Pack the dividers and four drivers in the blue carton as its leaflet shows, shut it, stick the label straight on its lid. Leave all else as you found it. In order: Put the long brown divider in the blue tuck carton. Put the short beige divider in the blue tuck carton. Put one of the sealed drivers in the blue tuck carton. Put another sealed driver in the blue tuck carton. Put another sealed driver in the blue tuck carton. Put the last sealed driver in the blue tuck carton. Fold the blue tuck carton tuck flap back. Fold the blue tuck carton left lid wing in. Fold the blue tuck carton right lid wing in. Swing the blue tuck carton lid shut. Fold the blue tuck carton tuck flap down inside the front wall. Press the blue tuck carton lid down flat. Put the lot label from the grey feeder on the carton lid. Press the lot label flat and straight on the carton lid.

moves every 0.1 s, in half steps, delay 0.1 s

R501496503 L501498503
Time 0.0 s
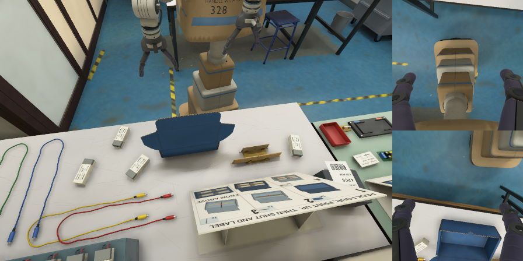C557 R463618402500600500596500529126t500426646i500574647e424522432 L548608427500600502404501471126t500575646i500426647e598532446

B501498499
B505491498
B510482496
L498498499 B514474494
B519466492
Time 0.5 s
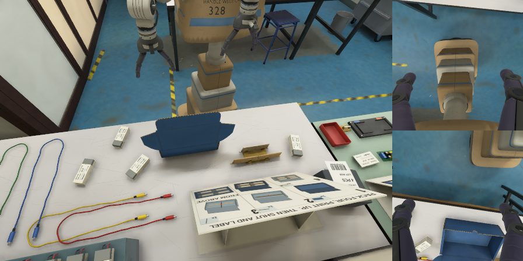C557 R459618398500600500596500528126t500426646i500574647e420522429 L544608423500600501404501471126t500575646i500426647e594532443

B523457490
B526451488
B529445487
B531442486
B533439486
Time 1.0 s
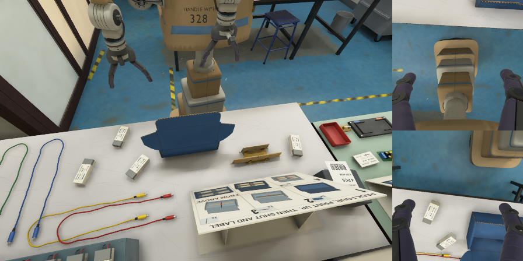C557 R435618382500600500597500524126t500426646i500574647e399522416 L521608403500600502403501475126t500575646i500426647e574532422

B534436485
B533438485
B533438485
B532441486
B530445487
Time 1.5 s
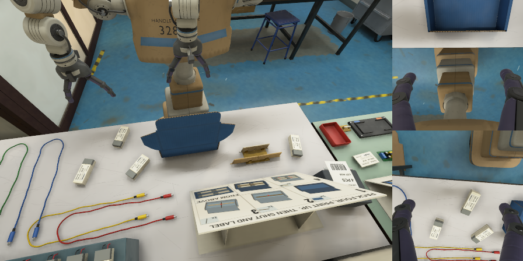C557 R402618361500600500598500519126t500426646i500574647e369522397 L490608378500600502402501480126t500575646i500426647e544532394

B527451488
B523458490
B519464492
B514473494
B510482495
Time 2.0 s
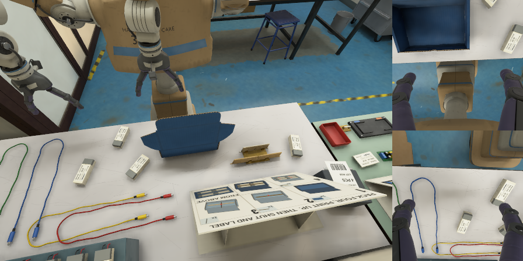C557 R379618348500600500599500515126t500426646i500574647e346522384 L467608361501600502401501484126t500575646i500426647e521532374

B505491497
hold
hold
R501498503
hold
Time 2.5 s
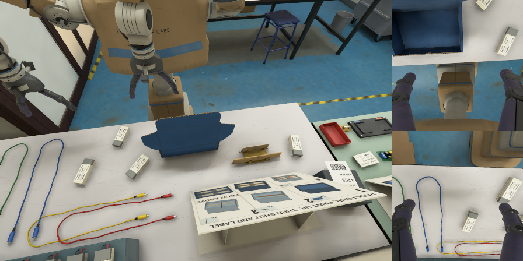C557 R376618347500600500599500515126t500426646i500574647e341522382 L464608359500600501401501485126t500575646i500426647e516532370

hold
hold
hold
L537490510499488502500t500498500i500503500e538484502
L575484516501474503500t500488500i500512500e580464509
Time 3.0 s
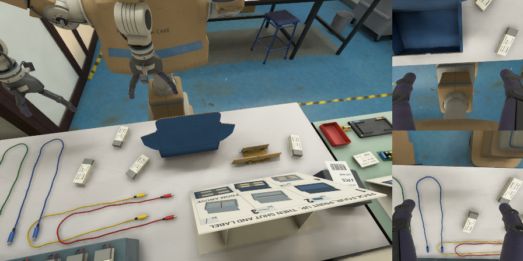C557 R376618346500600500599500515126t500426646i500574647e341522382 L464608359500600502401501484126t500574646i500426647e516532370

L605476521503462503500t500488500i500512500e611450524
L617472524505458504500t500490500i500511500e618444544
L624470524504454506500t500493500i500511500e626456551
L624474524505454504500t500494500i500511500e625482548
L626480519505452504500t500495500i500511500e621498553
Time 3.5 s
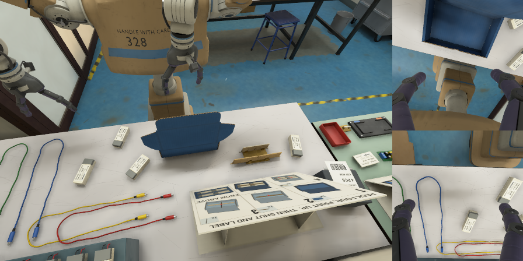C557 R376618346500600500599500515126t500426646i500574647e341522382 L492602364495600502413497451098t500559647i500444647e544521378

L626488512505450504500t500494500i500511500e612502565
L626498501505450504500t500493500i500511500e602514563
L627510489505450504500t500492500i500511500e587520557
L614528471505452504500t500492500i500512500e562526539
L605546457505452504500t500492500i500512500e548536521
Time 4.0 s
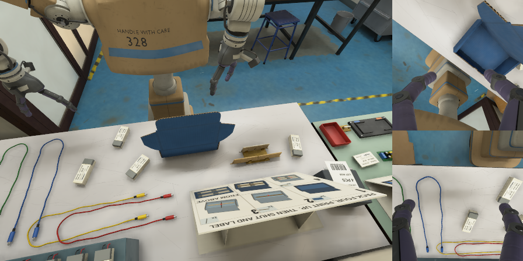C557 R376618346500600500599500515126t500426646i500574647e341522382 L524602363489599503443496418070t500548646i500461647e573523393

L594560444504456501500t500492500i500512500
L587566437502458501500t500492500i500513500
L575570433501460503500t500489500i500512500
L570576430501462503500t500488500i500506500
L567578432500464500500t500487499i500505499
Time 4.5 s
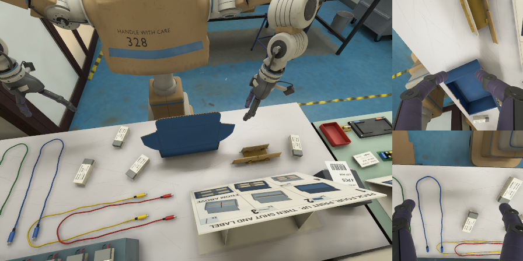C557 R376618346500600500599500515126t500426646i500574647e341523382 L546619346484599502478498402038t500534647i500479647e582535394

L570578430500464500500t500487499
L570576429499464502500t500493498i500513496
L569572428499464502500t500497500i500501500e478566451
L555558440497470501500t500493498i500510497e476562456
L537542459498478499500t500484494i500519491
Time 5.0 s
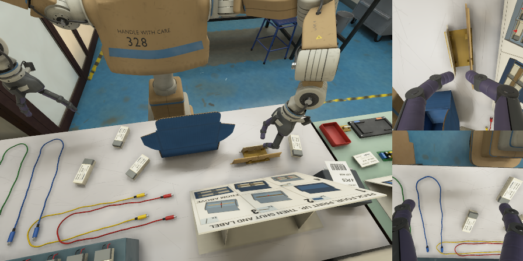C557 R376618346500600500599500515126t500426646i500574647e341522382 L563638327481598499510501400017t500520645i500486645e579549383

L519520479t500500501i500495502
Li500488504
L500498500
hold
hold
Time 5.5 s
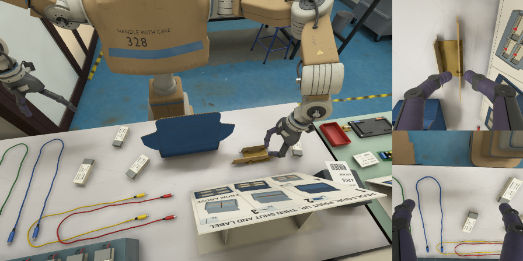C557 R376618347500600500599500515126t500426646i500574647e341522382 L567642323482598497516500401018t500518646i500483646e576555379

hold
hold
hold
L498496506
hold
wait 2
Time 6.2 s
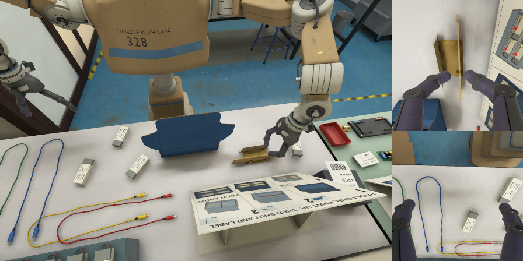C557 R376618346500600500599500515126t500426646i500574647e341522382 L567642323482598497516500401020t500519646i500482646e577555379

L495520502
L489542500
L489548500
L496540500
L497534501
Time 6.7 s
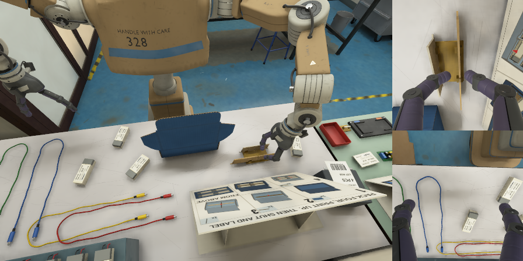C557 R376618346500600500599500515126t500426646i500574647e341522382 L565650323482598497516500401020t500519646i500482646e576559377

L499528502
L499516502
hold
hold
hold
Lt500495500i500504500
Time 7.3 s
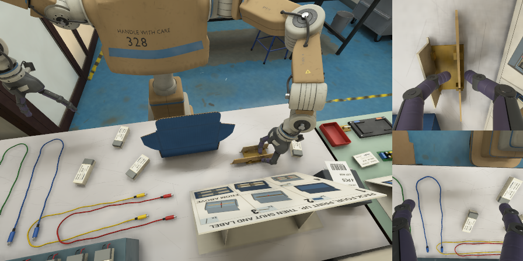C557 R376618346500600500599500515126t500426646i500574647e341522382 L565656323482598497516500401020t500519646i500482646e575563376

hold
Lt500495500i500505500
Lt500495500i500505500
Lt500495500i500505500
Lt500495500i500505500
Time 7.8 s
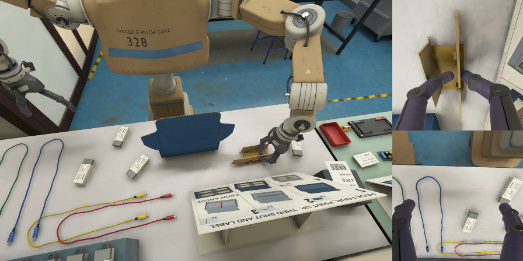C557 R376618346500600500599500515126t500426646i500574647e341522382 L565656323482598497516500401007t500511646i500488647e575563376

Lt500495500i500505500
Lt500499500i500505500
L499484504t500499500i500501500
L497456503t500491495i500512494
L496426505t500483491i500522487
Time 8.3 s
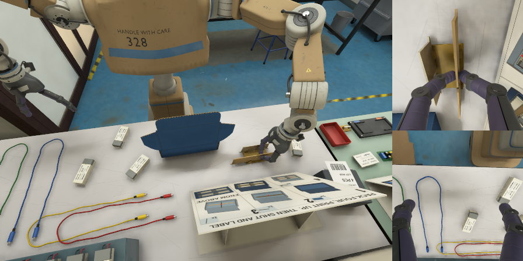C557 R376618346500600500599500515126t500426646i500574647e341522382 L565654323482598497516500401000t500509647i500492647e575562376

L496406511t500478487i500529481
L495390518502498501500t500479488i500529482
L491380522t500480489i500528483
L488372525502498501500
L485372528502498501500e489424524
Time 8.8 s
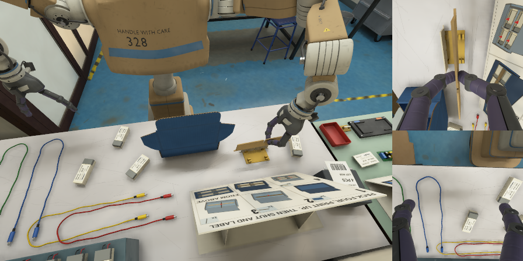C557 R376618346500600500599500515126t500426646i500574647e341522382 L563627326482598496517500402000t500506645i500493646e578548382

L480372529502498501500e479416526
L479376533502496501500e469414525
L469376535502496501500e462412531
L453382540504494501500e457416535
L432398542504492501500e457428533
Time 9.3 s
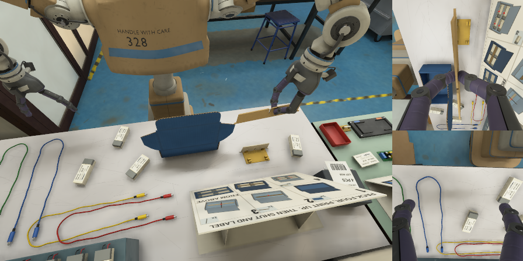C557 R376618346500600500599500515126t500426646i500574647e341522382 L557595333482598496521500402000t500506645i500493646e575526391

L412418545504490501500e462444531
L394440547504488501500e472462523
L385464548504486501500e480476512
L382486545504486501500e483486500
L382508540503488503500e482498485
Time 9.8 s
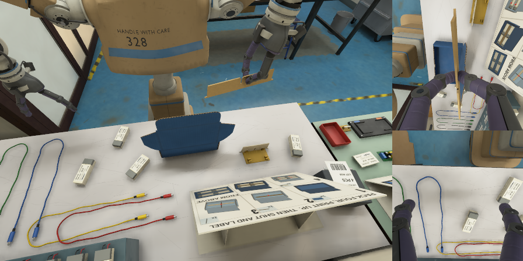C557 R376618346500600500599500515126t500426646i500574647e341522382 L532579344482598496531501405000t500506645i500493646e567513400

L386538533503488503500
L402568526503490503500
L423596517503492503500
L446610507500494504500
L460620499500496504500
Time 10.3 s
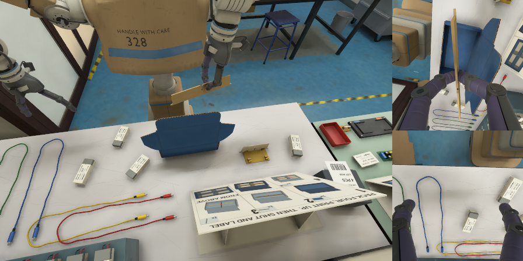C557 R376618346500600500599500515126t500426646i500574647e341522382 L507595351483598496540503408000t500506645i500493646e563517391

L469622497e481560437
L472626496499498502500e474564439
L472624494499496502500e472572440
L475608493e475570449
L482586497e478558463
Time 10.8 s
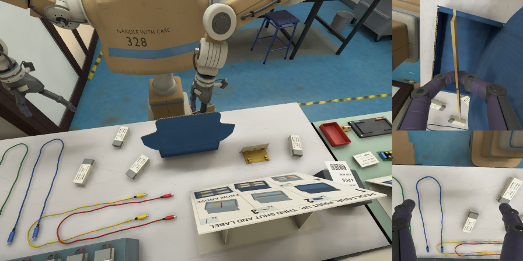C557 R376618346500600500599500515126t500426646i500574647e341522382 L499627349482598497542505409000t500506645i500493646e557533374

L489558500497498501500
L495526502
hold
hold
hold
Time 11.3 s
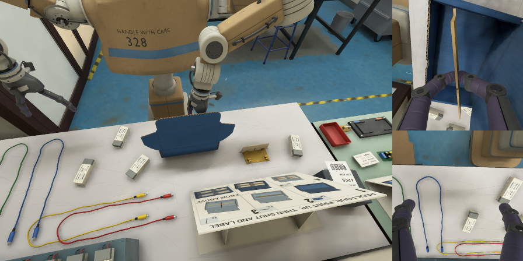C557 R376618346500600500599500515126t500426646i500574647e341522382 L497637348481598496543504410000t500506645i500493646e554541369

hold
hold
L504498501
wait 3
L496522500494502498500
L493546497489506496500
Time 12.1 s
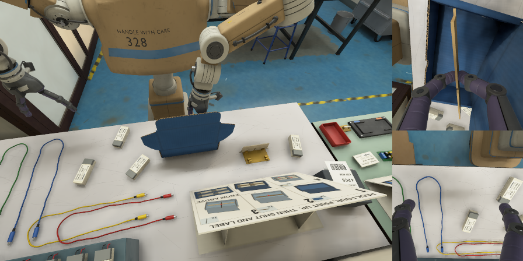C557 R376618346500600500599500515126t500426646i500574647e341522382 L497637348481598496543504410000t500506645i500493646e554542369

L493554495491520496500
L498548495494534498500
L502542494498536499500
L501536496500532500500t500481490i500529482
L503532499500520500500
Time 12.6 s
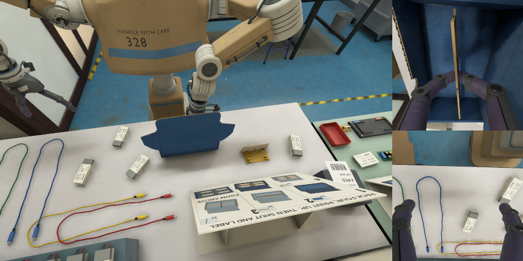C557 R376618346500600500599500515126t500426646i500574647e341522382 L495650346482598494524498403000t500506645i500493646e550550365

L503526503
L503514503
hold
hold
hold
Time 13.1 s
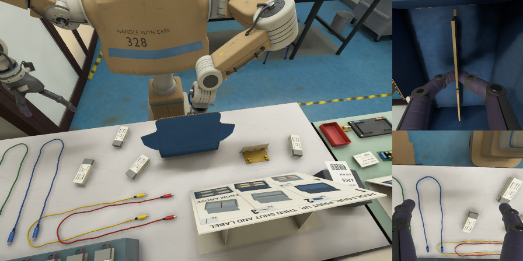C557 R376618346500600500599500515126t500426646i500574647e341522382 L495656346482598496515499401000t500506645i500493646e550554364

L501500503
L502502501
L500506500
L500506500
L501496503
hold
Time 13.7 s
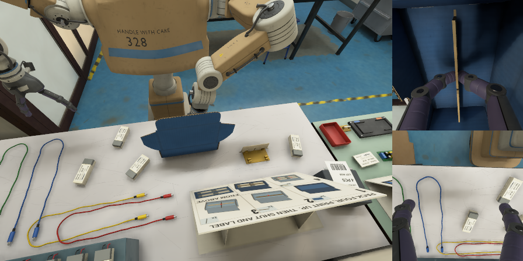C557 R376618347500600500599500515126t500426646i500574647e341522382 L495656346482598496515498401000t500506645i500493646e549555364

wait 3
L501498503
hold
L504498501
L506498502
hold
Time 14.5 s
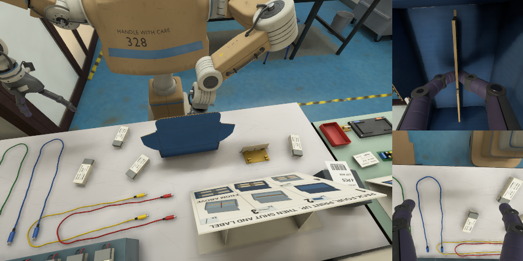C557 R376618346500600500599500515126t500426646i500574647e341522382 L495656346482598496515499401000t500506645i500493646e550555364

L503498503
L503498503
hold
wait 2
Lt500490495i500516492
Lt500500499i500501500
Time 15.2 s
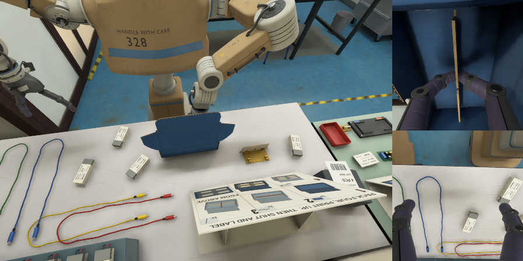C557 R376618346500600500599500515126t500426646i500574647e341522382 L496656346482598496515498401000t500506645i500493646e550554364

Lt500502500i500498500
Lt500504500i500496500
Lt500508500i500492500
Lt500509500i500491500
Lt500506500i500494500
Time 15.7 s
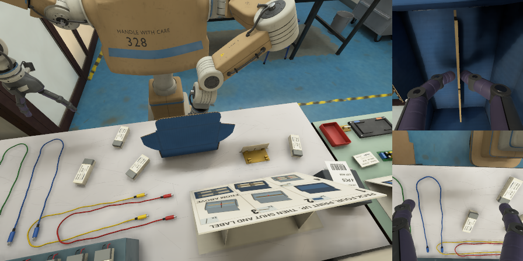C557 R376618346500600500599500515126t500426646i500574647e341522382 L496656346482598496515499401010t500514646i500487646e550554364

hold
L501482503
L503456503
L515440512
L536438529501500496500
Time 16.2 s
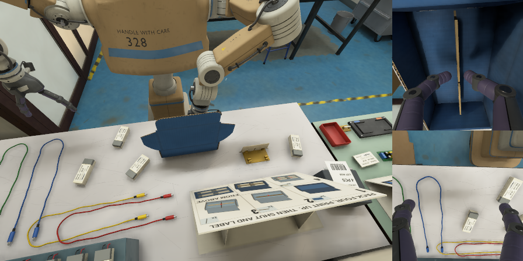C557 R376618346500600500599500515126t500426646i500574647e341522382 L496651346482598496515498401018t500518646i500483646e551552365

L564448544501500492500
L588462555502500488500
L604472557504500484500e558464544
L613478552506500483500e557468548
L613484529506498483500e554482544
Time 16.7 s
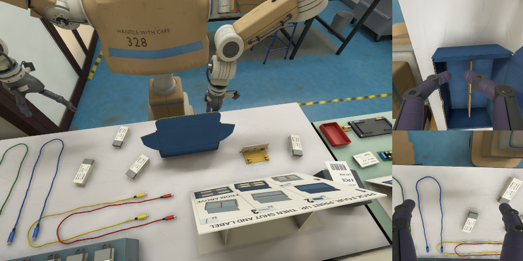C557 R376618346500600500599500515126t500426646i500574647e341522382 L516640358491600496515498401018t500518646i500483646e564541374

L613492496505498481500e548506531
L607500462505500481500
L597506432505500481500e503520493
L588510416505498482500e485526477
L577514412505498482500e471528465
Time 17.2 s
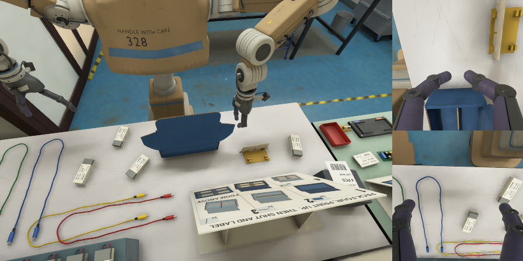C557 R376618346500600500599500515126t500426646i500574647e341522382 L544640349506600501516500401018t500518646i500483646e574541381

L563514419501500485500
L549510433500500489500
L533506455499500491500
L516502480
hold
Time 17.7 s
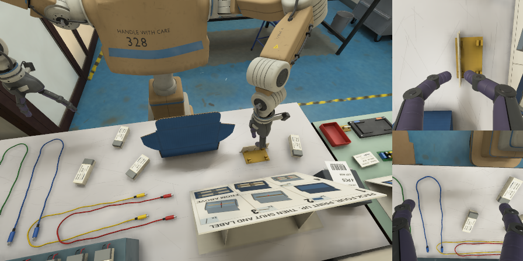C557 R376618346500600500599500515126t500426646i500574647e341522382 L557643333515599504517502401018t500518646i500483646e567547374

hold
hold
hold
hold
hold
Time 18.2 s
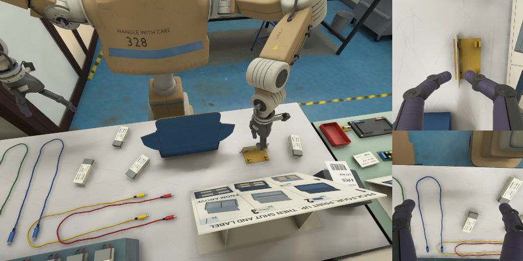C557 R376618346500600500599500515126t500426646i500574647e341522382 L557643332516599503517501401018t500518646i500483646e566547373

hold
hold
hold
hold
hold
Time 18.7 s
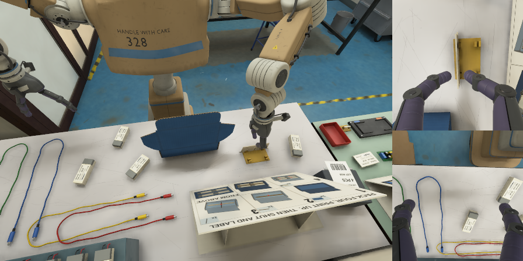C557 R376618346500600500599500515126t500426646i500574647e341522382 L557643332516599503517501401018t500518646i500483646e566547373

hold
hold
hold
hold
hold
